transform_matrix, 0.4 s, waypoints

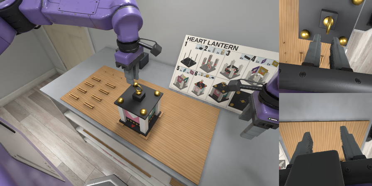R 524 -409 190, 0 0 -100, -98 -18 0, 56. L 473 -18 253, 0 0 -100, -100 -1 0, 21. Base. Camera 173 -265 580, 55 41 -73, 55 -83 -5
right matrix: 0.184 -0.983 0.001 0.524 -0.983 -0.184 0.002 -0.409 -0.002 -0.001 -1.000 0.190; gripper: 0.056
left matrix: 0.012 -1.000 0.001 0.473 -1.000 -0.012 0.001 -0.018 -0.001 -0.001 -1.000 0.253; gripper: 0.021
base: 0.000 0.000 0.000

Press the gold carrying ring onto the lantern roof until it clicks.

right matrix: 0.184 -0.983 0.001 0.524 -0.983 -0.184 0.000 -0.408 0.000 -0.001 -1.000 0.191
left matrix: 0.011 -1.000 -0.002 0.471 -1.000 -0.011 0.002 0.090 -0.002 0.002 -1.000 0.260
